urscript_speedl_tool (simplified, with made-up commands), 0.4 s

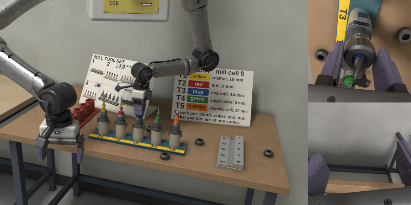R -230 496 781, 0 100 0, -100 0 -2, 94. L -29 573 1310, 0 100 0, 22 0 98, 42. Base. Camera 736, 2 38 93, 100 -6 0

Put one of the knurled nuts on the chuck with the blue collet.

right: speedl(in_tool([0.000, 0.000, 0.000, 0.00, 0.00, 0.00]), a=5)
right: rq_move(0)
left: speedl(in_tool([0.000, 0.000, 0.034, 0.00, 0.00, 0.00]), a=5)
left: rq_move(166)
set_base([0.000, 0.000, 0.000])
